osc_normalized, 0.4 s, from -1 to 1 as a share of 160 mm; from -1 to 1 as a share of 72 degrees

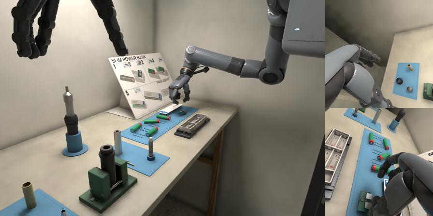R 305 -507 860, -4 10 -99, 87 49 2, 24, tips 17 19 107, 26 74 109, 6 44 75, -13 40 67. L 602 72 1142, 0 0 -100, -100 0 0, 96, tips 17 13 122, 29 -106 123, 6 -107 125, -18 -107 121. Base. Camera 529 403 1159, -14 -93 -33, -99 15 1

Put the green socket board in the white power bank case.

[-0.027, -0.079, -0.115, 0.011, 0.008, 0.066, 0.50, 0.000, 0.000, 0.000, 0.000, 0.000, 0.000, 0.000, 0.000, 0.000, 0.000, 0.000, 0.000, 0.000, 0.000, 0.000, 0.000, 0.000, 0.000, -1.00, 0.000, 0.000, 0.000, 0.000, 0.000, 0.000, 0.000, 0.000, 0.000, 0.000, 0.000, 0.000, 0.000, 0.000, 0.000]
